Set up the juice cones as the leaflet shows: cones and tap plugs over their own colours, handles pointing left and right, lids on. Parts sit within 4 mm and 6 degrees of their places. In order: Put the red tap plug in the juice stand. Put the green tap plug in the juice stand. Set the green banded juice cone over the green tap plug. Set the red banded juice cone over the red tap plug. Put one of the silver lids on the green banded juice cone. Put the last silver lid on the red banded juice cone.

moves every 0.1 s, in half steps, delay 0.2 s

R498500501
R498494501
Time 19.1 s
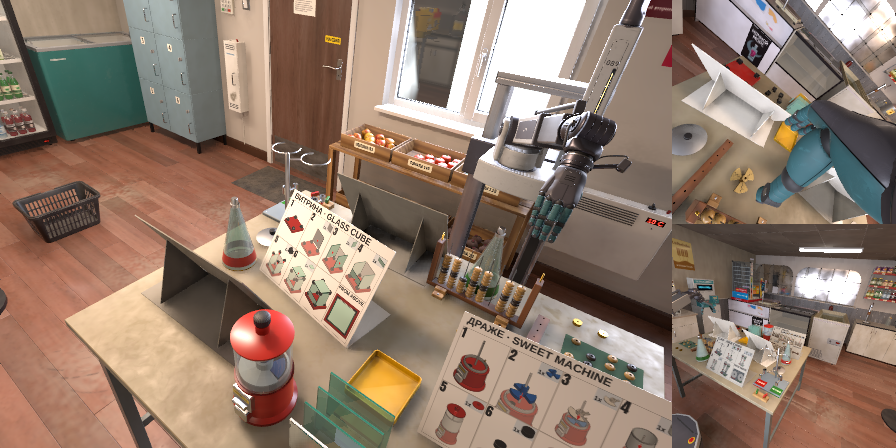C534 R630616430500600500440500420093t515490622i521603619m504605623r487605619l472601598e650574477

R496480499e499482498
R496462499e498462499
R496452501e500452500
R498450501e500452500
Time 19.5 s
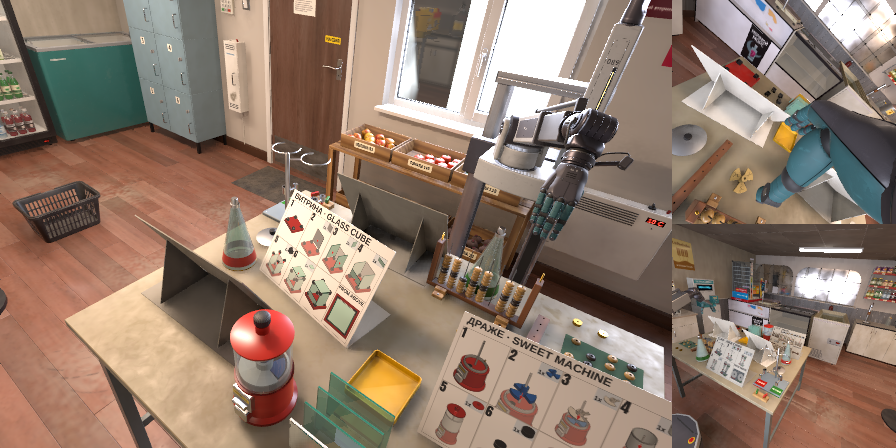C534 R630612429500600500440500420093t515490622i521603619m504605623r487605619l472601598e650570477

R498456501e500456500
R498472501e500470500
hold
hold
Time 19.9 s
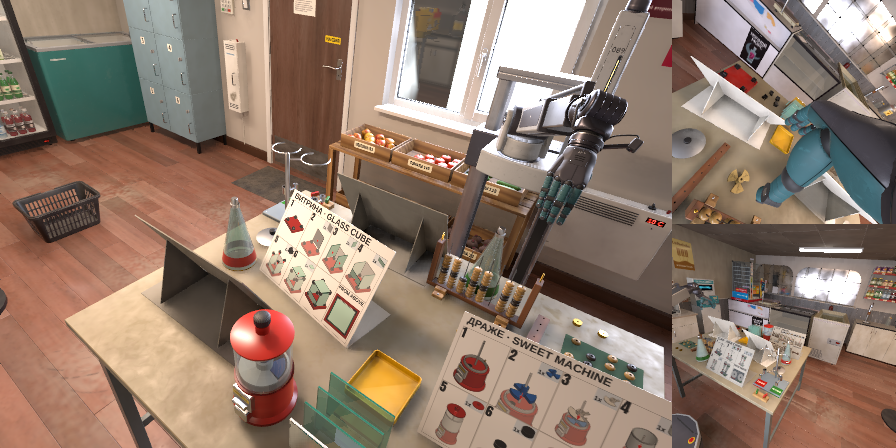C534 R630603430500600500440500420093t515490622i521603619m504605623r487605619l472601598e650561477

hold
hold
hold
B500500499
B501499494
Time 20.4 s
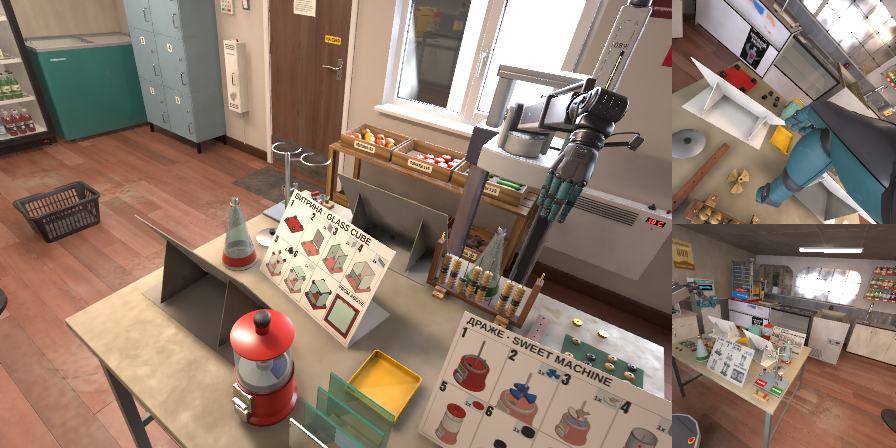C534 R630603430500600500440500420093t515490622i521603619m504605623r487605619l472601598e650561477

B502497486
B503495476
B504493466
B504491457
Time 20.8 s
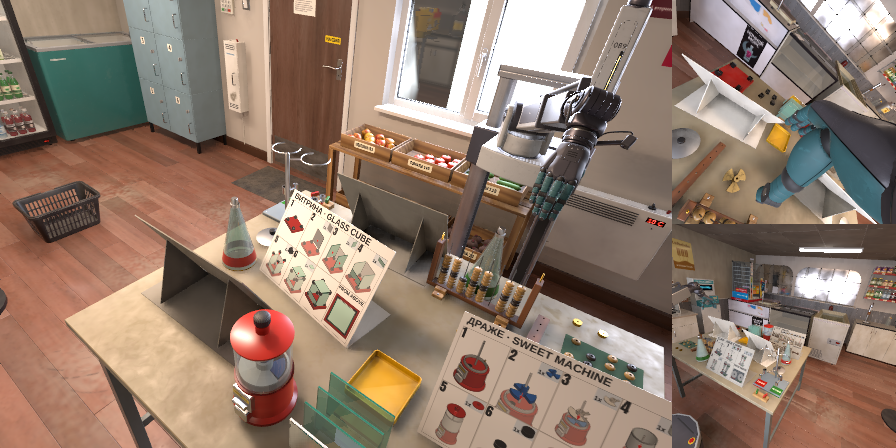C534 R622603433500600500437500422093t515490622i521603619m504605623r487605619l472602598e644561479

B505489450
B506488443
B507486435
B508485428
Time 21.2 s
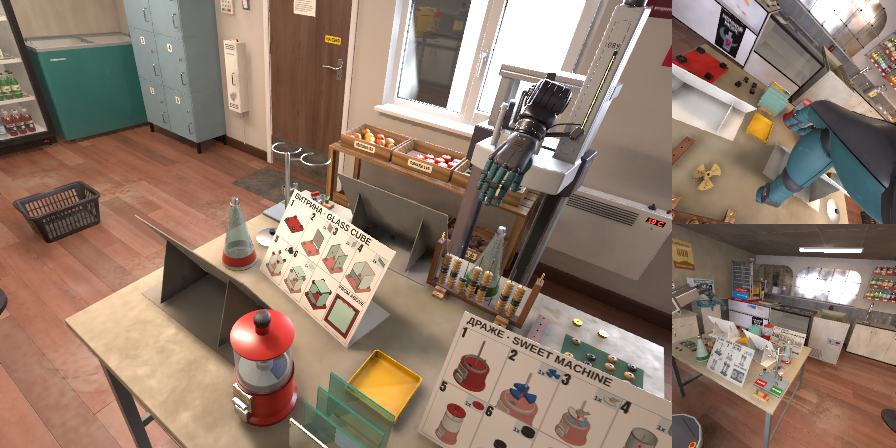C534 R593603446500600500427500432093t515490622i521603619m504605623r487605619l472602598e621561489

B508484424
B508483421
B509482417
R498498501 B509482415
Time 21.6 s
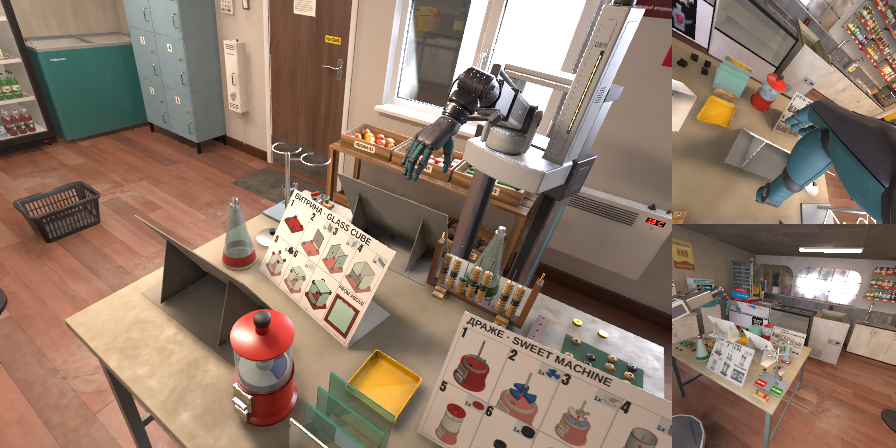C534 R552603473500600500414500450093t515490622i521603619m504605623r487605619l472602598e589561509

B509482416
B509482416
B508483417
B508483421
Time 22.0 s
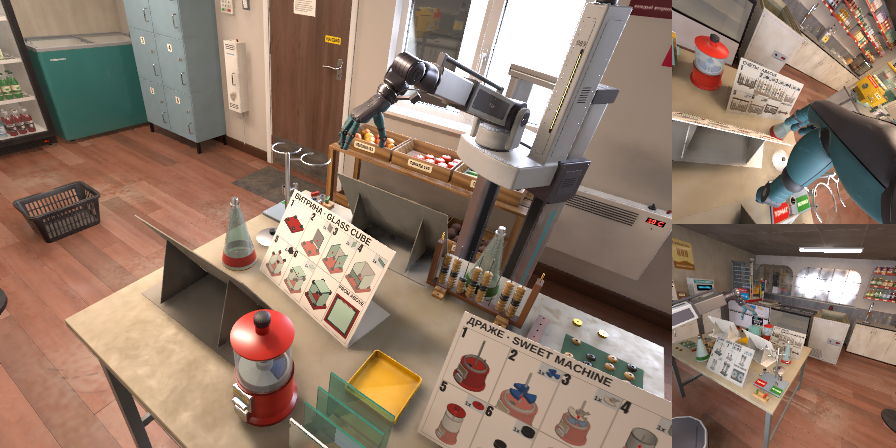C534 R514603514500600500404500472093t515490622i521603619m504605623r487605619l472602598e559561540

B508484425
B508485429
B507486433
B506488441
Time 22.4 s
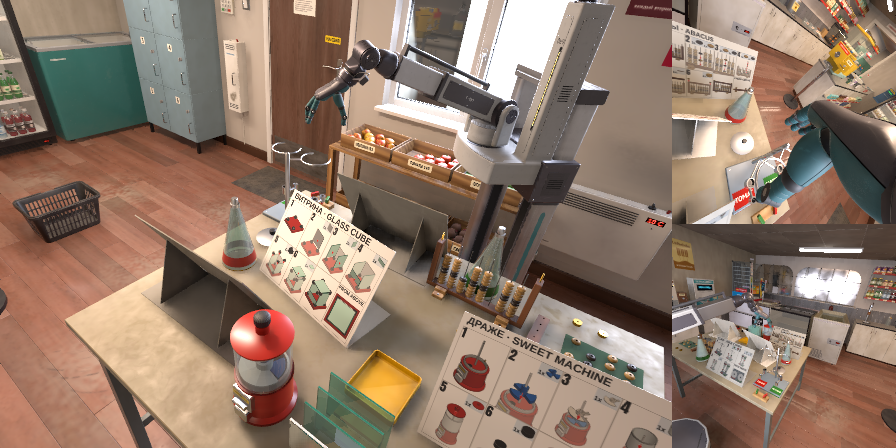C534 R490603558500600500400500494093t515490622i521603619m504605623r487605619l472602598e539561574

B505489449
B505491457
B504493466
B503495475
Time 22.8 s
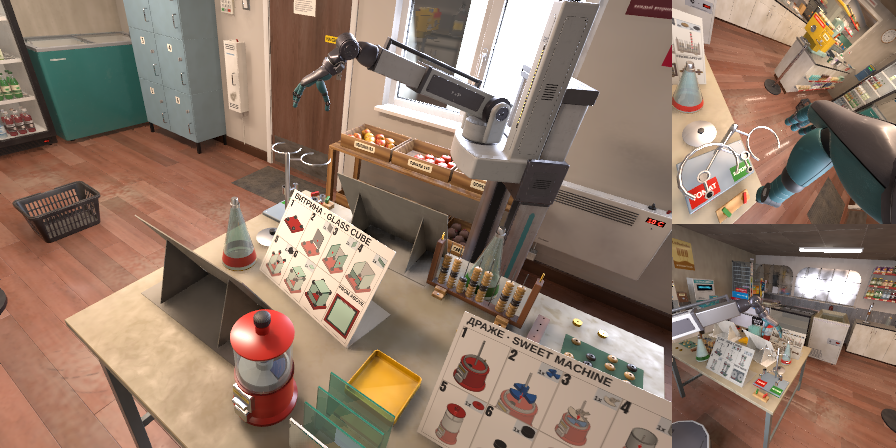C534 R479603592500600500400500510093t515490622i521603619m504605623r487605619l472602598e530561599

B502497485
hold
hold
R501504502
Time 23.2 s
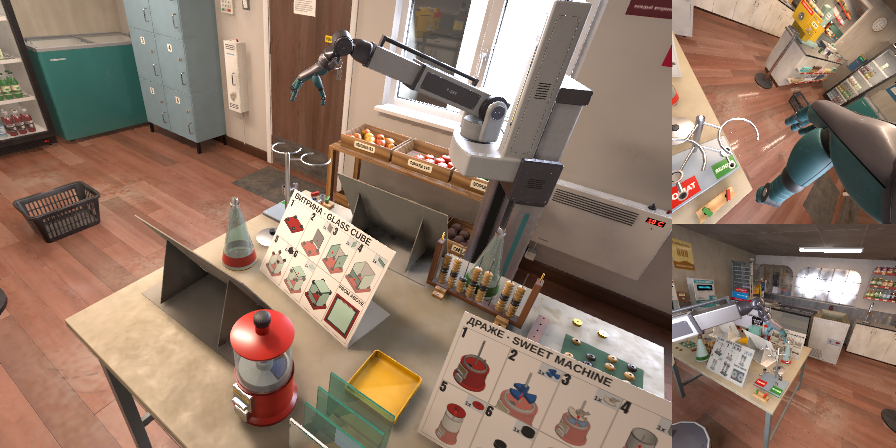C534 R477603603500600500401500515093t515490622i521603619m504605623r487605619l472602598e528561607

R504524507500506500500t500504500i500497501m500496500r500496500l500498501
R507550514500512500500t500507500i500494502m500493500r500493500l500495503
R510578517502516501500t500510500i500491503m500490500r500490500l500493504
R513594520501520502500t500511500i500490503m500489500r500490500l500494503
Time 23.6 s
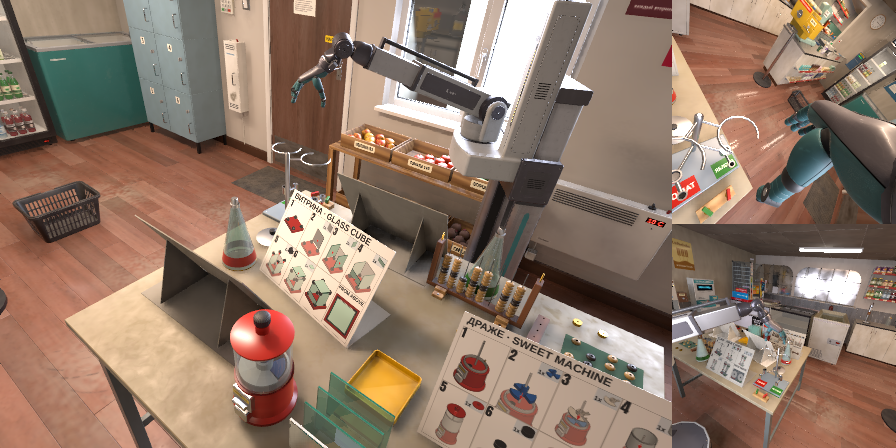C534 R478608604500600500402500519092t515494622i521601620m504602623r488602620l472599600e529565607

R517602523501522502500t500511500i500489502m500489500r500489500l501493503
R517602523502522501500t500511500i500489501m500489500r500489500l501492503
R517604521502522501500t500507500i500496501m500499500r500495500l500494502
R519602522501522502500t500508500i500497501m500498500r500496500l500494502
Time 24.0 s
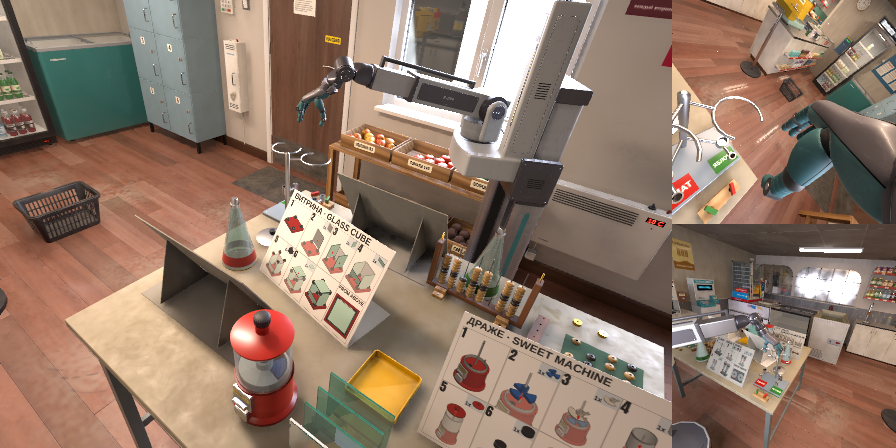C534 R481629608499600501406499533066t515507622i521587623m504588623r488588620l472591604e533583607

R519600522501522502500t500495500i500498500m500498500r500499500l500501500
R519600522502522501500t500497500m500495500r500497500l500499500
R515602521504522501500t500500499m500495500l500498501
R513604522503522503500t500503500i500498500m500497500
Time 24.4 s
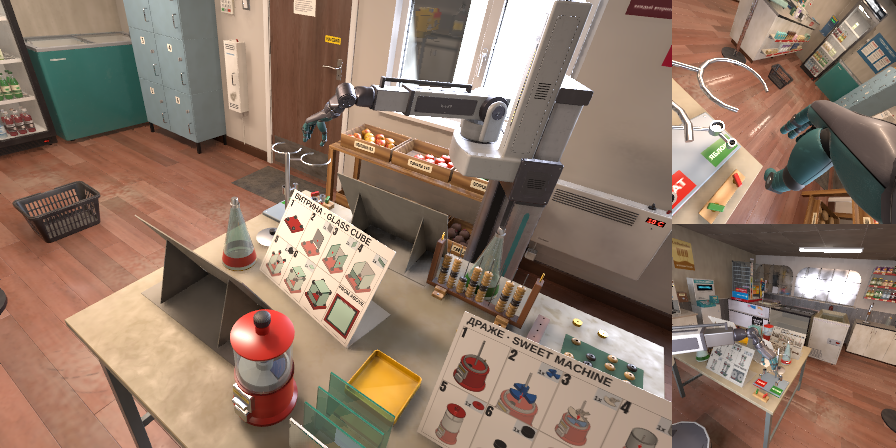C534 R485650612498600502412497548061t515508622i521584623m504585623r488585620l472587605e537601606

R513602522505520503500t500504500l500499500
R513604522506518502500t501512499i500493500m500496499l500499500
R511602520504518501500t499500500i500499500m500499500
R510600517502520501500t500501500
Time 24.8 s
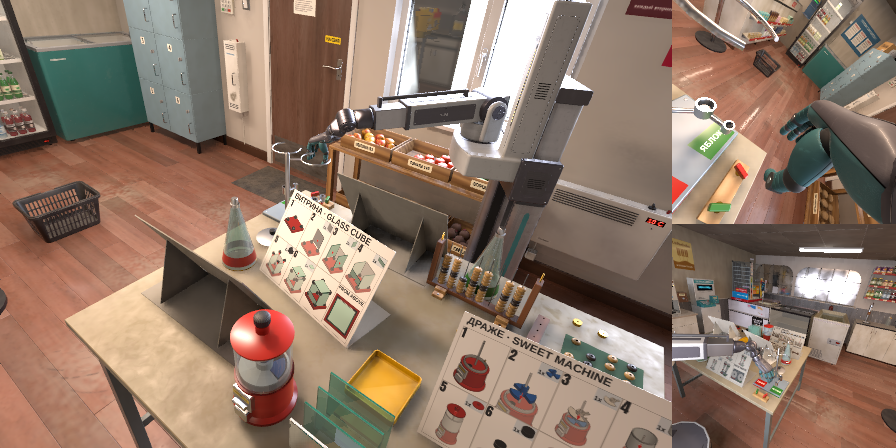C534 R488672616496600506420493560053t515514622i521581623m504582623r488583620l472585606e538621605

R505586512500526500500t499496500i500503500m500502500l500499500
R498570508494530498500l500500501
R491542502490532497500t500499500m500501500
R488520499490528497500
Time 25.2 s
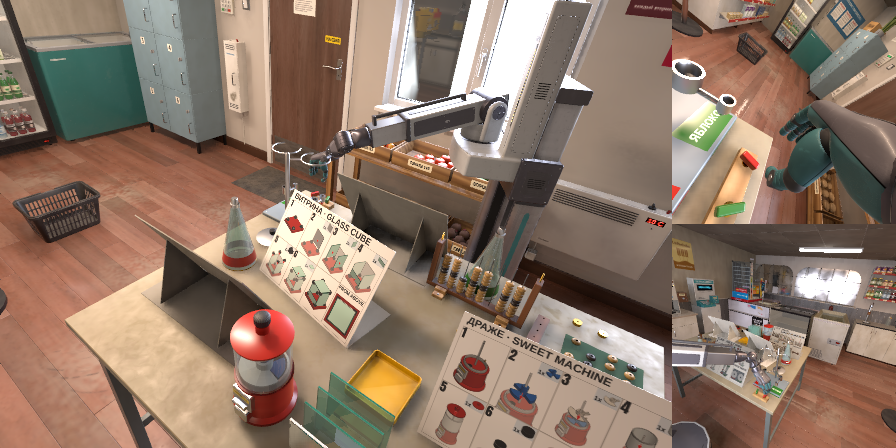C534 R489691618497600506433494574053t515514622i521581623m504582623r488583620l472584606e535636604

R490514497492518498500
R492518498494510498500
R496514499497506497500
R498504501
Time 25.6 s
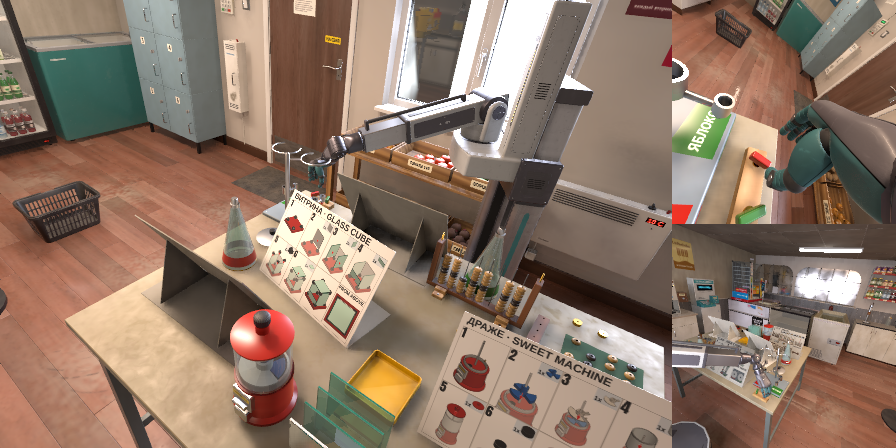C534 R487695617499600500444499583054t515513622i521582623m504582623r488583620l472584606e530639602

hold
hold
hold
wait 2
R498500506
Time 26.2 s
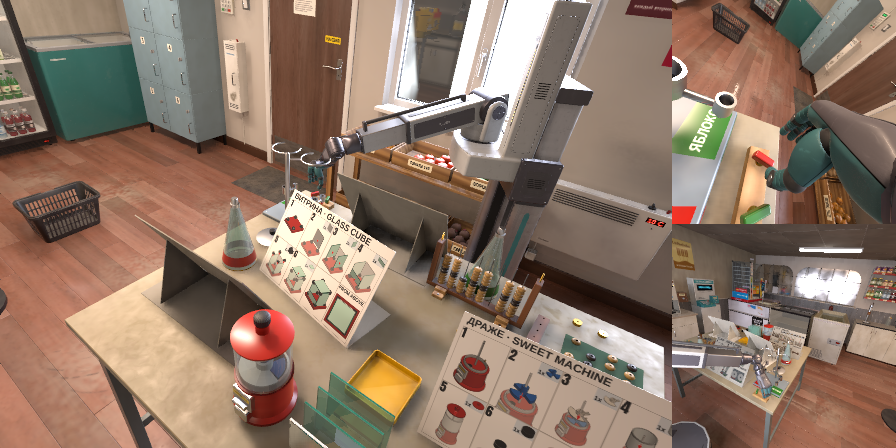C534 R487696617500600500445500584054t515513622i521582623m504582623r488583620l472584606e529639602

hold
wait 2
R500510500500498500500t500503500i500498500m500497500r500497500l500497501
R501522496500494500500t500507500i500495500m500493500r500494500l500493501
R501530496t500510500i500491500m500490500r500491500l500491502
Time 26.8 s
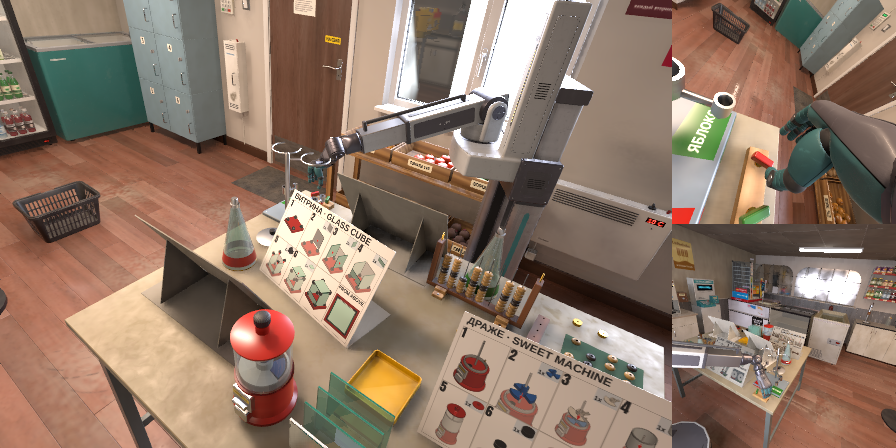C534 R487696618500600500445500584054t515513622i521582623m504582623r488583620l472584606e529640603

R501534496499496502500t500509500i500490500m500489500r500489500l500490501
R501532498498496501500t500506500i500489500m500489500r500489500l500490501
R500528500t500504500i500489500m500489500r500489500l501490500
R500524500t500505500i500489499m500489500r500489500l501490500
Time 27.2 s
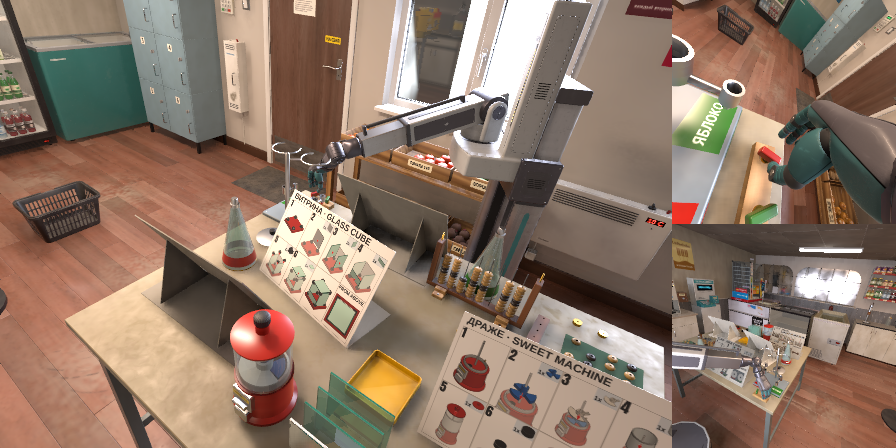C534 R487702616499600500442500582033t515523622i521572623m504571623r488572620l472573608e530645602

R499520502t500508500i500493499m500495500r500494500l500492500
R499510502t500510500i500495499m500495500r500494500l500495500
Rt500502500i500499500m500499500
R499500502t501508497i500494499m500495499
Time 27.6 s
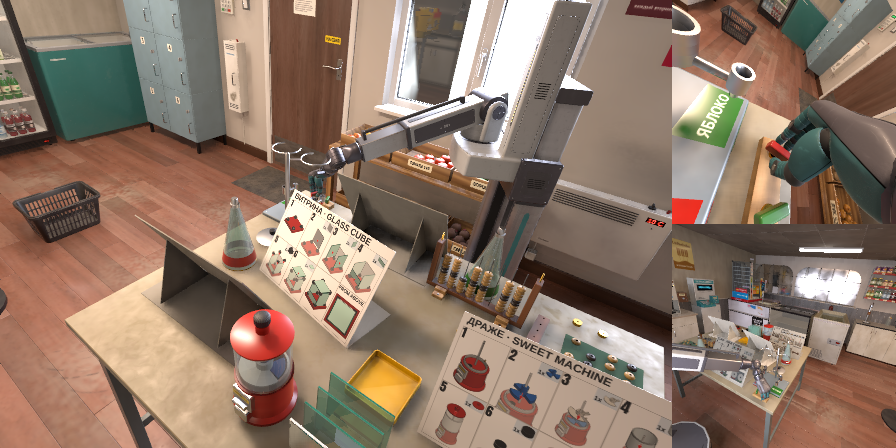C534 R488707616499600499442500581015t515530622i521560622m504560623r488561620l472561608e530649602

Rt500501499i500501500m500499499l500499500
Rt501510497i500497499m500497499r500496500l500496500
Rt502518494i499493498m500495498
Rt502523490i499488496m500493497
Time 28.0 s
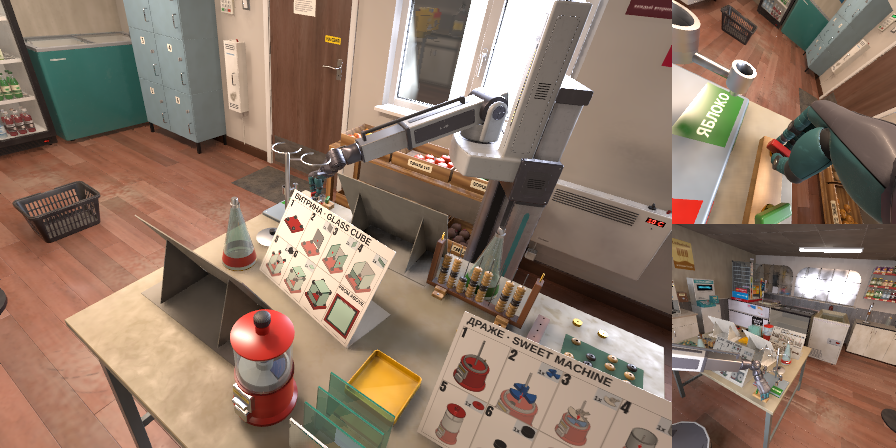C534 R488707616499600499442500581010t515533621i521559622m504558623r488558620l472560608e530649602

Rt502521491i499487496
R499496502i499486495m501492496r500499499l500498500
R499472502
R500448500500496500500r500499500
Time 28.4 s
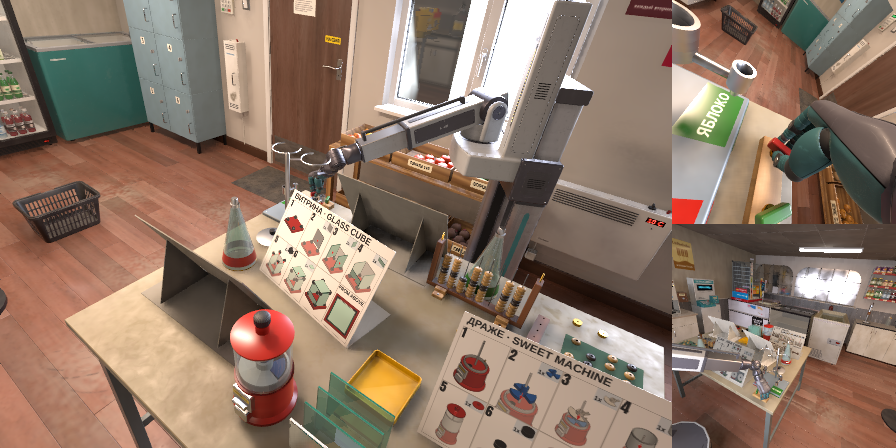C534 R488707616499600499442500581007t516537621i521559622m503558623r488554620l472556607e530649602

R501438496499484498500
R505440491497472497500
R506454487497464497500
R506468487497462497500
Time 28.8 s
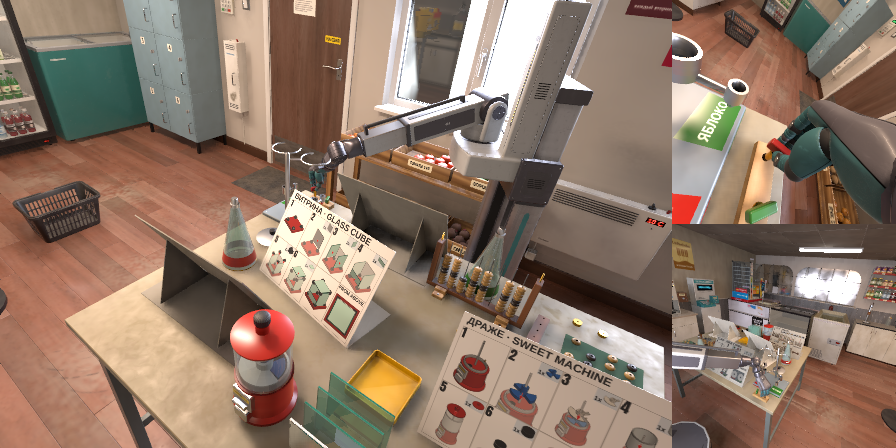C534 R488697615500600499436501576007t516536621i520558622m504557622r488553620l472555607e532638604

R506476487499460498500
R506478485498460499500
R507478483498460499500
R509478484498462499500t501520491i501487496m500492497
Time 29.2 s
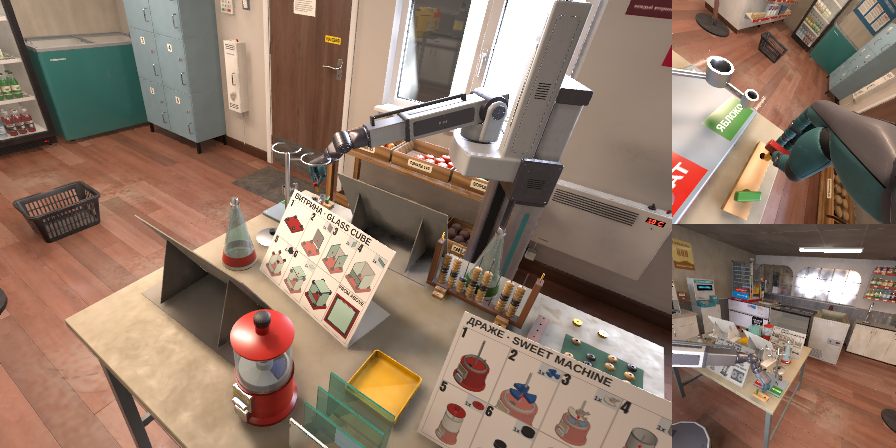C534 R489690612503600498417504556006t516536621i520558622m504557622r488553620l472555607e537633607

R509478482498462499500
R507478481498462499500
R507478481498462499500
R507478481498460499500
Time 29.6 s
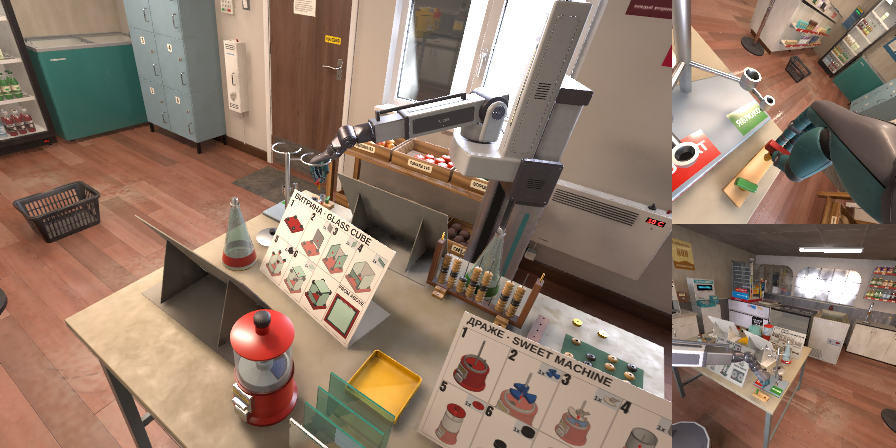C534 R491686607504600498405504530007t516536621i521558622m504558623r488553620l472555607e541629609

R510478480498460499500
R510480480498462499500
R510482480498462499500
R508480479498462499500
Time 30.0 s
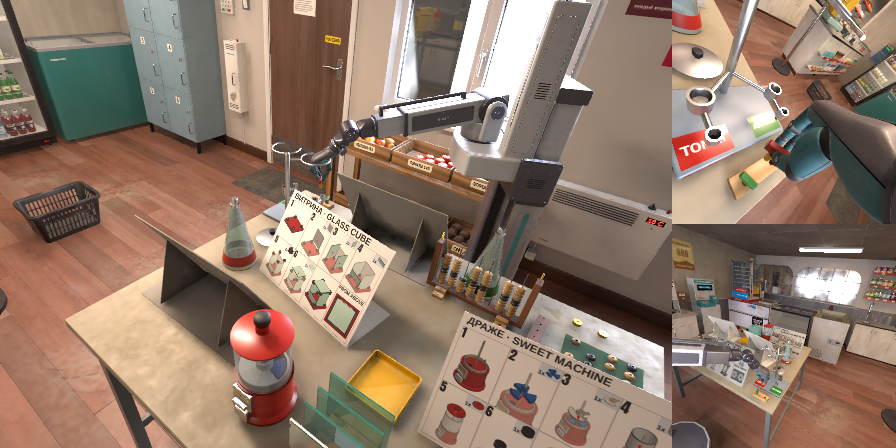C534 R493681603505600499400505502007t516536621i522558622m504558623r488553620l472555607e543625612

R508482479499462502500
R508484479499460502500
R510486480498460501500
R508488479497462503500
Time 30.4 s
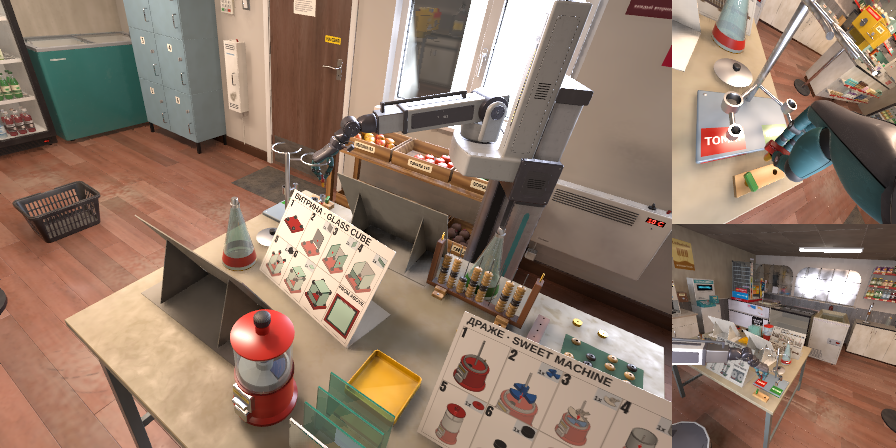C534 R495677598504600501404504474007t516536621i522558622m504558623r488553620l472555607e543622614

R506492479497462503500t500519492m501491496
R504494478498460501500
R502498476498460501500
R498502475498462501500
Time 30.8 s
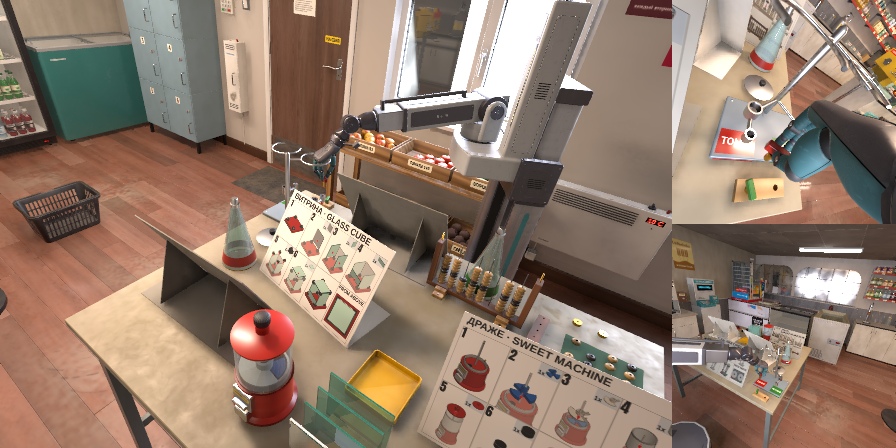C534 R497675593502600500415502448007t515536621i522558622m504558623r488553620l472555607e542621615

R495506474499464502500
R492508475499468502500
R493508480498476501500
R493506488498484499500
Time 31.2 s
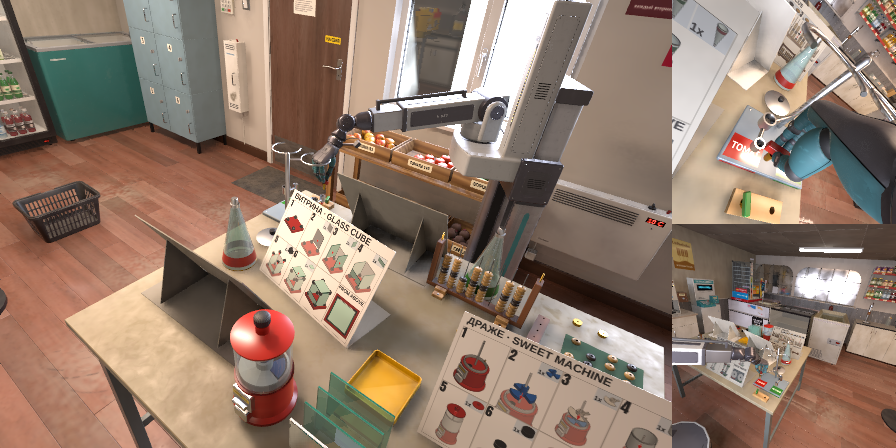C534 R496676587500600500432500427007t515536621i522558622m505558623r488553620l472555607e536622614

R495502495
hold
hold
R499500504500498500500
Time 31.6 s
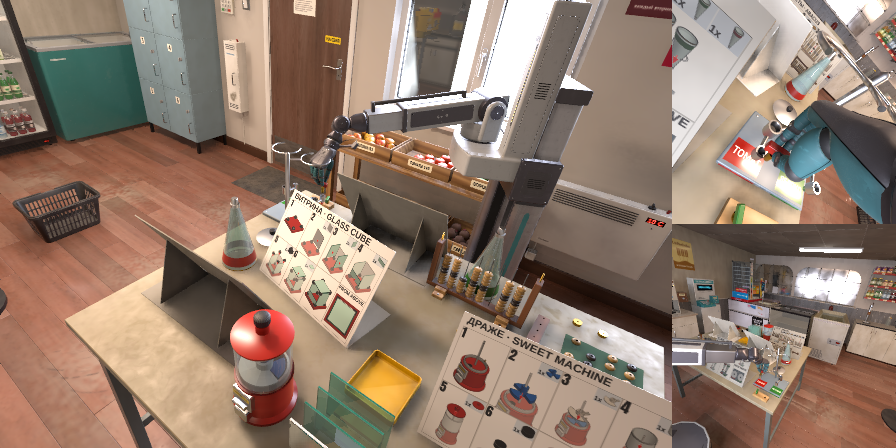C534 R495677584500600500440500420007t515536621i522558622m505558623r488553620l472555607e534623613

hold
hold
hold
R499498496494500498500
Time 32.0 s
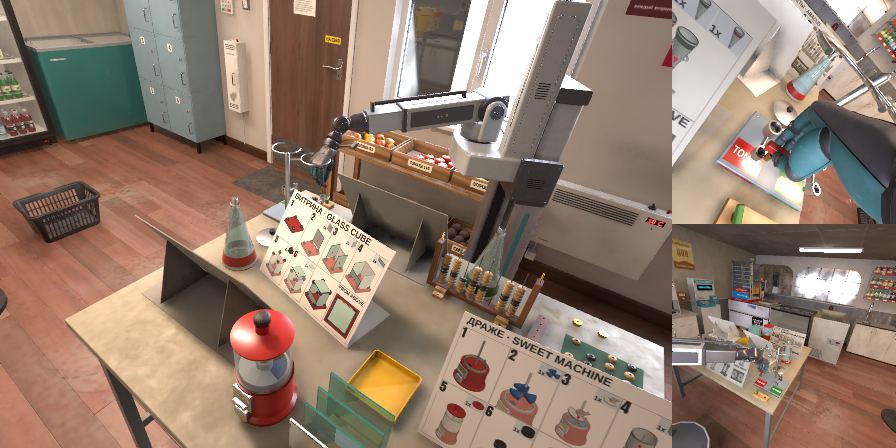C534 R495677584500600500440500420007t515536621i522558622m505558623r488553620l472555607e533623614

R500496492490498497500
R500496492488498497500
R500496494490498499500
hold
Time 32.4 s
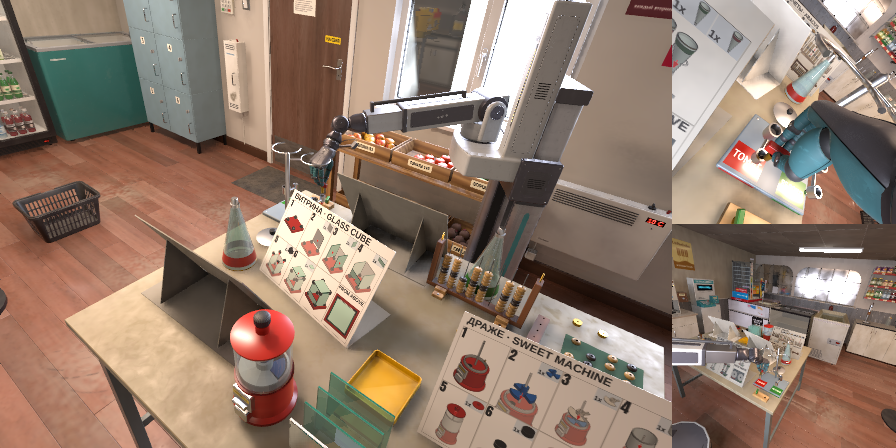C534 R495676583501600496441497419007t515536621i522558622m505558623r488553620l472555607e533623614

Rt502520491i499488496m500490495
hold
hold
R499502502
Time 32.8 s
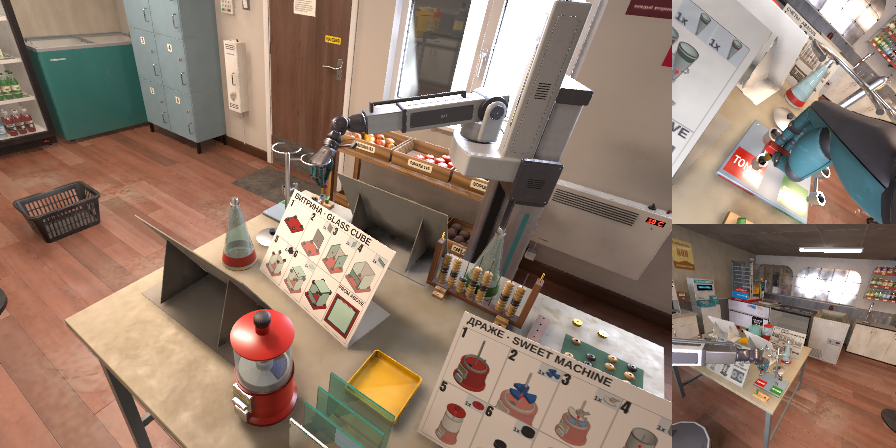C534 R495676582501600492441494419007t515536621i522558622m505558623r488553620l472555607e533624615

R499508502
R499510502
R499512502
R499510502
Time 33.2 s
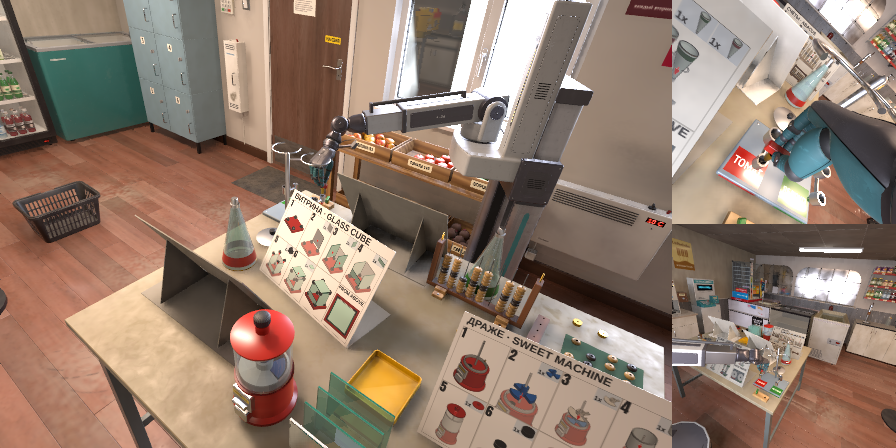C534 R496677582501600492441494419007t516536621i522558622m505558623r488553620l472555607e533625615

R499510502
R499510502
R499512502
R498512501
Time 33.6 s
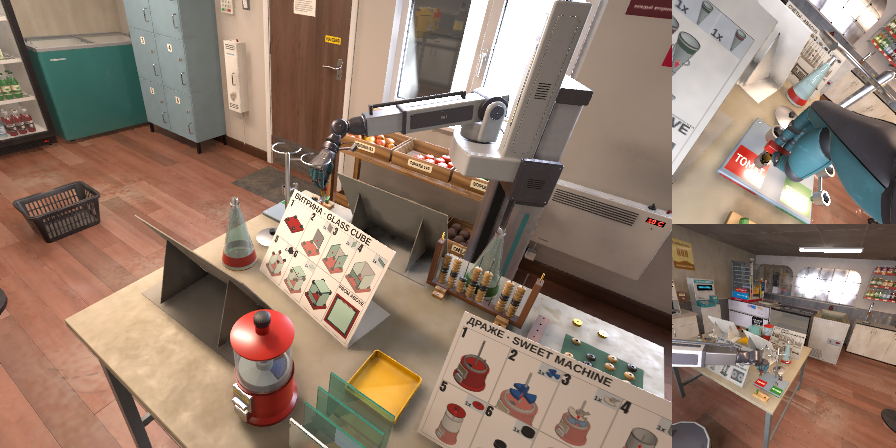C534 R496679582501600492441494419007t516536621i522558622m505558623r488553620l472555607e533627615

R499512502
R499512502
R499512502
R499510502
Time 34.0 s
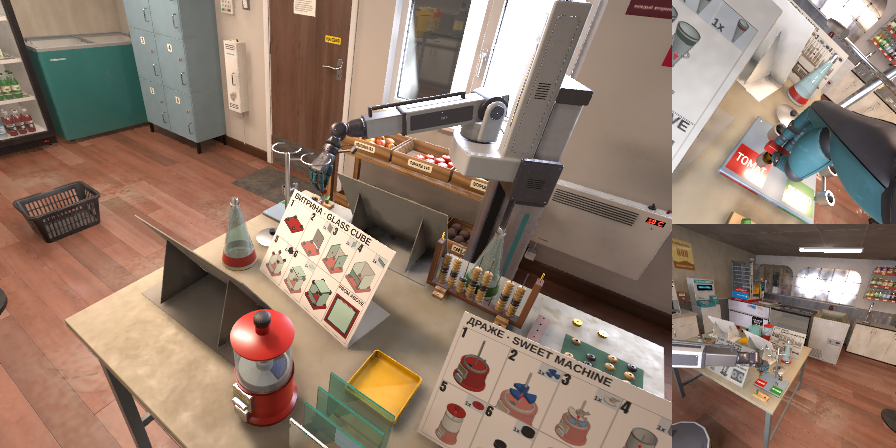C534 R496682582501600492441494419007t516536621i522558622m505558623r488553620l472555607e533629615

R499510504
R499510504
R499512502
R499508502
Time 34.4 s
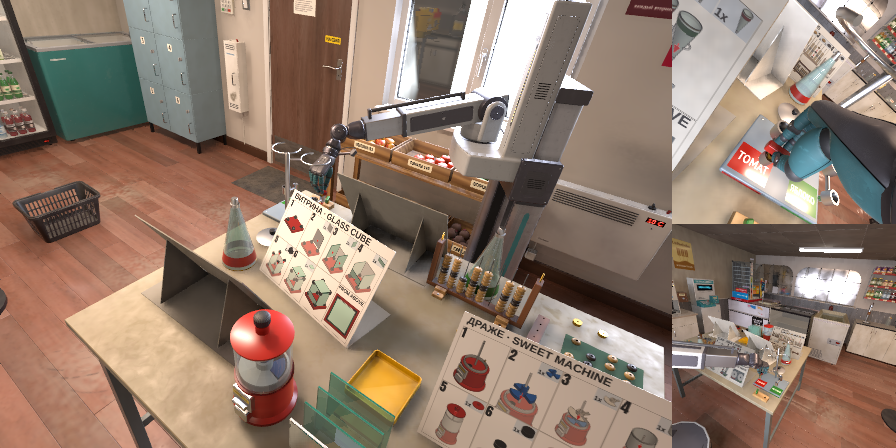C534 R496685582501600492442494419007t516536621i522558622m505558623r488553620l472555607e532631615

R499500502
R497500503
hold
hold
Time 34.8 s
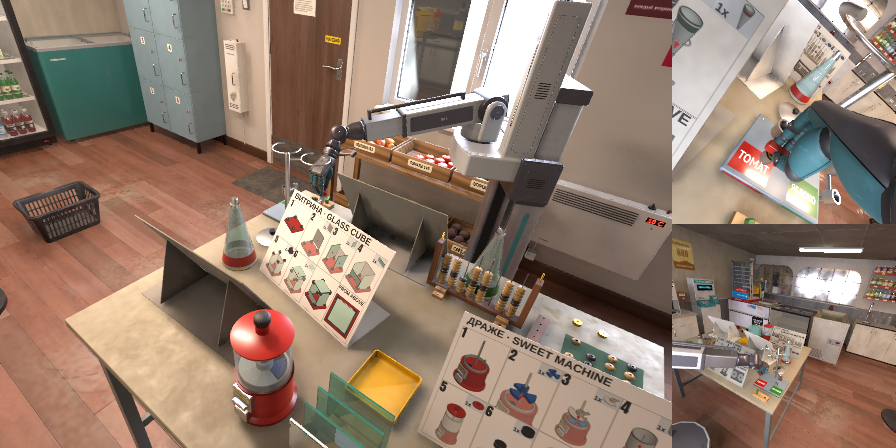C534 R496685582501600492441494419007t516536621i522558622m505557623r488553620l472555607e532631615

R499500502
hold
Rt501517494i498490497m500492497
R499500504t500507498i499496499m500497499
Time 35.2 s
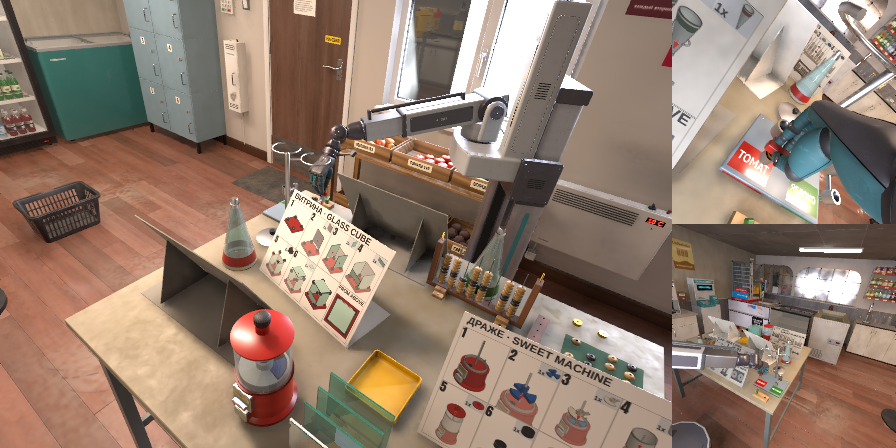C534 R496685582501600492441494419007t516536621i522558622m505557623r488553620l472555607e532631615

R501498504t500499500i501500500m500501500
R501498504i501501500r500501500l500501500
R499496504t500500499r500502500
Rt500500499i500501500m500501499l500502500
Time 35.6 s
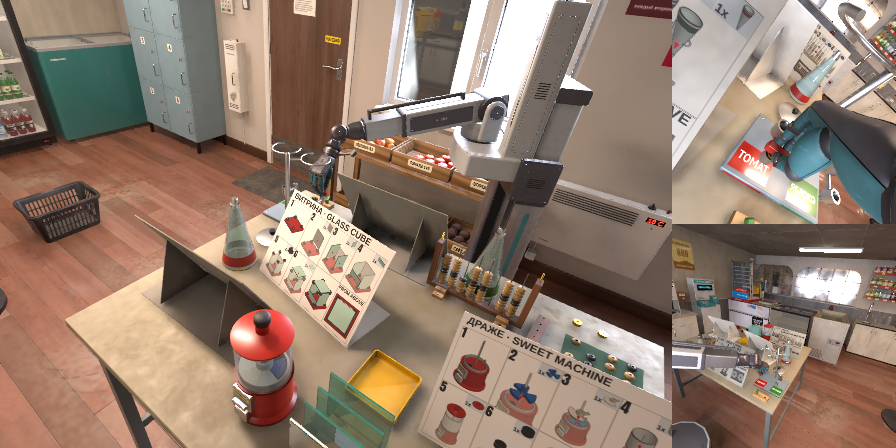C534 R496685582501600492441494419009t516534622i522559622m504559623r488553620l472555607e533631615

R499494504t500498500i500502501m500502500r500503500l500503500
R502478507t500494500i500506501m500506500r500507500l500506501
R507458514501502498500t500491500i499509500m500509500r500513500l500510501
R516454527502512499500t500490500i499511500m500511500r500515500l499515500
